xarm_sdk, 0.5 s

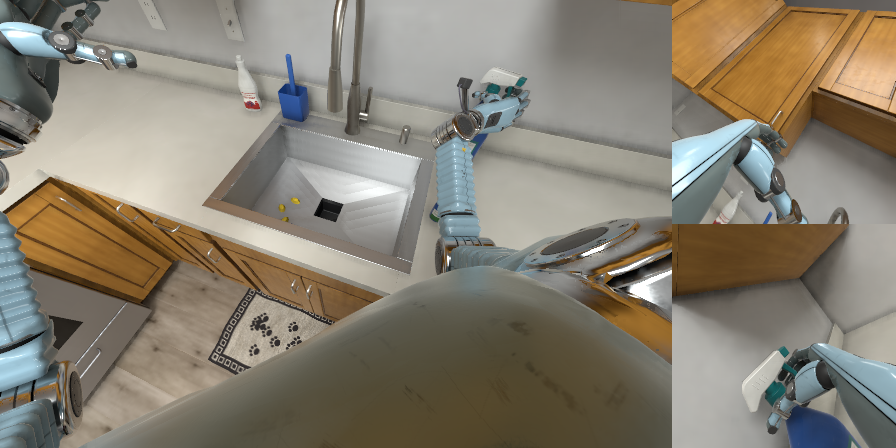R 481 -679 1125, 88 -43 -21, -43 -90 5, 64, tips 16 49 128, 25 129 127, 7 130 127, -11 130 122, -28 133 106. L 555 78 1368, 8 -99 -11, -91 -3 -42, 108, tips 16 -23 126, 25 -155 127, 7 -155 127, -11 -156 122, -28 -156 103. Camera 81 -29 1482, 48 -22 -85, -42 -91 0
right.set_servo_cartesian([481.0, -679.3, 1124.7, 165.3, -77.7, -10.9])
right.set_gripper_position(500)
right.move_thumb(16.4, 49.1, 127.8)
right.move_index(24.8, 128.9, 127.3)
right.move_middle(6.6, 129.6, 127.2)
right.move_ring(-11.2, 130.2, 122.4)
right.move_little(-27.6, 132.9, 106.0)
left.set_servo_cartesian([554.6, 78.4, 1368.2, -104.4, -64.5, -162.4])
left.set_gripper_position(850)
left.move_thumb(16.1, -22.9, 126.4)
left.move_index(24.9, -155.3, 127.3)
left.move_middle(6.5, -155.1, 127.3)
left.move_ring(-11.4, -155.8, 122.4)
left.move_little(-28.0, -155.7, 103.1)

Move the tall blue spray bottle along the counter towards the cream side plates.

right.set_servo_cartesian([481.2, -679.1, 1124.7, 165.3, -77.7, -10.9])
right.set_gripper_position(368)
right.move_thumb(16.5, 58.0, 127.8)
right.move_index(24.7, 119.7, 127.3)
right.move_middle(6.6, 120.4, 127.2)
right.move_ring(-11.2, 120.9, 122.4)
right.move_little(-27.6, 123.5, 106.0)
left.set_servo_cartesian([554.7, 78.5, 1368.1, -104.3, -64.5, -162.5])
